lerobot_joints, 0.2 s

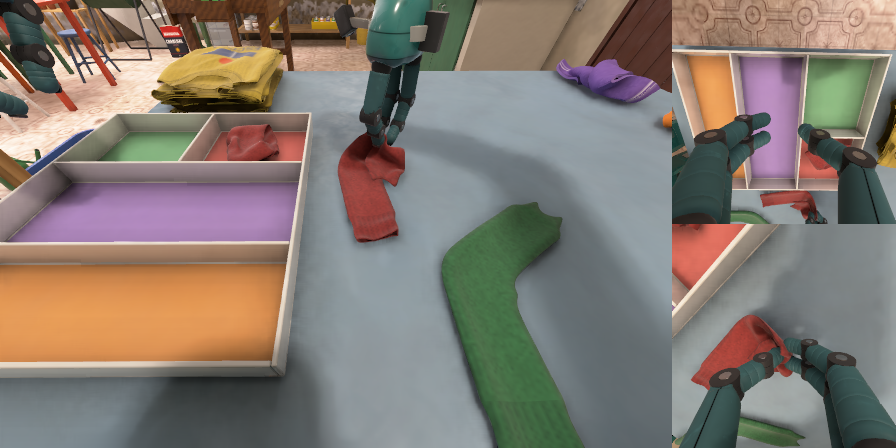R joints 94 36 -92 78 -81 71 -86, 504 -64 43, -4 3 -100, 82 -58 -5, 0, tips 0 -8 144, 12 7 146, -12 7 146. L joints 121 75 -123 115 -74 59 50, 410 272 138, 1 0 -100, 100 -3 1, 30, tips 0 24 146, 12 -23 147, -12 -22 147. Torso joints 482. Base. Head 0 49. Camera 186 0 214, 66 0 -75, 0 -100 0
{"right_j1.pos": 94.3, "right_j2.pos": 35.8, "right_j3.pos": -92.3, "right_j4.pos": 77.8, "right_j5.pos": -81.5, "right_j6.pos": 70.6, "right_j7.pos": -85.5, "right_grip.pos": 0, "right_thumb_x.pos": 0.0, "right_thumb_y.pos": -7.8, "right_thumb_z.pos": 144.3, "right_index_x.pos": 11.5, "right_index_y.pos": 7.2, "right_index_z.pos": 145.6, "right_middle_x.pos": -11.5, "right_middle_y.pos": 7.4, "right_middle_z.pos": 145.8, "left_j1.pos": 121.3, "left_j2.pos": 75.2, "left_j3.pos": -123.0, "left_j4.pos": 115.4, "left_j5.pos": -73.7, "left_j6.pos": 59.4, "left_j7.pos": 49.6, "left_grip.pos": 24, "left_thumb_x.pos": 0.0, "left_thumb_y.pos": 24.4, "left_thumb_z.pos": 145.7, "left_index_x.pos": 11.5, "left_index_y.pos": -22.7, "left_index_z.pos": 146.8, "left_middle_x.pos": -11.5, "left_middle_y.pos": -22.4, "left_middle_z.pos": 146.9, "t1.pos": 481.6, "forward.pos": 0.0, "left.pos": 0.0, "turn_left.pos": 0.0, "pan.pos": -0.1, "tilt.pos": 48.8}

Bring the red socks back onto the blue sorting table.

{"right_j1.pos": 92.1, "right_j2.pos": 32.9, "right_j3.pos": -90.9, "right_j4.pos": 69.7, "right_j5.pos": -78.6, "right_j6.pos": 71.5, "right_j7.pos": -92.1, "right_grip.pos": 0, "right_thumb_x.pos": 0.0, "right_thumb_y.pos": -2.8, "right_thumb_z.pos": 142.1, "right_index_x.pos": 11.5, "right_index_y.pos": 2.6, "right_index_z.pos": 143.5, "right_middle_x.pos": -11.5, "right_middle_y.pos": 3.3, "right_middle_z.pos": 144.5, "left_j1.pos": 121.3, "left_j2.pos": 75.2, "left_j3.pos": -123.0, "left_j4.pos": 115.4, "left_j5.pos": -73.7, "left_j6.pos": 59.4, "left_j7.pos": 49.6, "left_grip.pos": 24, "left_thumb_x.pos": 0.0, "left_thumb_y.pos": 24.1, "left_thumb_z.pos": 145.3, "left_index_x.pos": 11.5, "left_index_y.pos": -23.1, "left_index_z.pos": 147.0, "left_middle_x.pos": -11.5, "left_middle_y.pos": -22.6, "left_middle_z.pos": 146.8, "t1.pos": 481.6, "forward.pos": 0.0, "left.pos": -0.1, "turn_left.pos": 0.0, "pan.pos": -0.1, "tilt.pos": 48.8}
